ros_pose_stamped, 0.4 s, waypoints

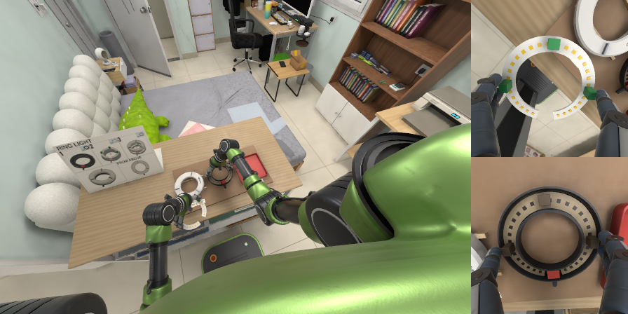R 537 -87 840, 0 0 -100, 0 -100 0, 126, tips 0 -81 142, 12 77 144, -12 79 144. L 340 110 938, 0 0 -100, 65 -76 0, 126, tips 0 77 144, 12 -76 145, -12 -76 145. Base. Camera 97 -24 1705, 50 -19 -85, -35 -94 0
right_pose: {position: {x: 0.5373, y: -0.0870, z: 0.8402}, orientation: {x: 1.000, y: 0.000, z: 0.000, w: 0.002}}
right_gripper: {position: 0.1261}
right_thumb: {thumb_x: 0.0000, thumb_y: -0.0805, thumb_z: 0.1425}
right_index: {index_x: 0.0115, index_y: 0.0774, index_z: 0.1442}
right_middle: {middle_x: -0.0115, middle_y: 0.0789, middle_z: 0.1439}
left_pose: {position: {x: 0.3404, y: 0.1104, z: 0.9382}, orientation: {x: 0.938, y: 0.346, z: -0.002, w: 0.000}}
left_gripper: {position: 0.1261}
left_thumb: {thumb_x: 0.0000, thumb_y: 0.0770, thumb_z: 0.1441}
left_index: {index_x: 0.0115, index_y: -0.0758, index_z: 0.1453}
left_middle: {middle_x: -0.0115, middle_y: -0.0764, middle_z: 0.1451}
base: {forward: 0.0000, left: 0.0000, turn_left: 0.000}

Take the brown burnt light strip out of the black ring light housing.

right_pose: {position: {x: 0.5373, y: -0.0870, z: 0.8403}, orientation: {x: 1.000, y: 0.000, z: 0.000, w: 0.001}}
right_gripper: {position: 0.1215}
right_thumb: {thumb_x: 0.0000, thumb_y: -0.0720, thumb_z: 0.1461}
right_index: {index_x: 0.0115, index_y: 0.0721, index_z: 0.1465}
right_middle: {middle_x: -0.0115, middle_y: 0.0723, middle_z: 0.1470}
left_pose: {position: {x: 0.3404, y: 0.1103, z: 0.9384}, orientation: {x: 0.938, y: 0.346, z: -0.002, w: 0.000}}
left_gripper: {position: 0.1211}
left_thumb: {thumb_x: 0.0000, thumb_y: 0.0689, thumb_z: 0.1472}
left_index: {index_x: 0.0115, index_y: -0.0706, index_z: 0.1471}
left_middle: {middle_x: -0.0115, middle_y: -0.0685, middle_z: 0.1481}
base: {forward: 0.0002, left: -0.0001, turn_left: 0.000}
